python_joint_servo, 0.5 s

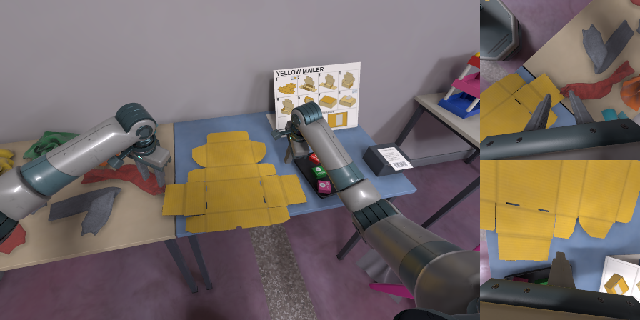R joints 36 24 -19 87 28 -101 -69, 701 -331 857, 24 -2 -97, 97 -9 24, 0. L joints 63 28 -68 97 56 -102 27, 649 155 927, 16 11 -98, 54 82 18, 45. Torso joints 789. Base. Camera 135 -18 1514, 67 -14 -73, -21 -98 0
right.servo_j([0.620, 0.420, -0.332, 1.521, 0.484, -1.759, -1.198])
right.gripper.move(0.000)
left.servo_j([1.097, 0.481, -1.192, 1.700, 0.970, -1.777, 0.475])
left.gripper.move(0.045)
torso.move(0.789)
base.move(0.000, 0.000, 0.000)

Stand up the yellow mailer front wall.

left.servo_j([1.064, 0.529, -1.111, 1.706, 1.072, -1.761, 0.917])
